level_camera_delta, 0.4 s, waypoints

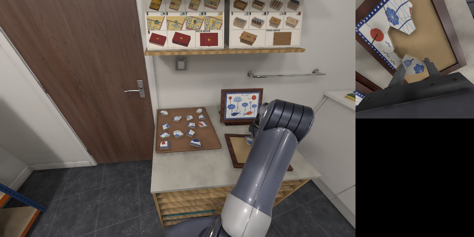R 444 597 517, 0 100 0, -35 0 -94, 54. Base. Camera 1492, 0 63 77, 100 0 0

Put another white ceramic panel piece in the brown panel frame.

R536505497500503499490 B500500500
